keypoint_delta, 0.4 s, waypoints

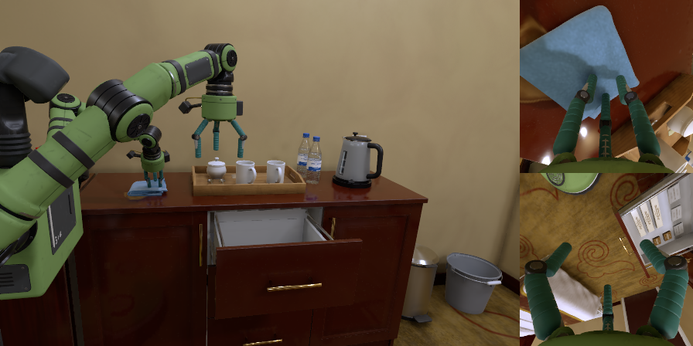R -94 177 800, 0 100 0, -22 0 98, 102. L -398 402 1254, -10 88 46, -20 -47 86, 34. Camera 659, 1 26 96, 100 -5 0

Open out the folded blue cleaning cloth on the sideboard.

R500500500 L499502501502505493500498503
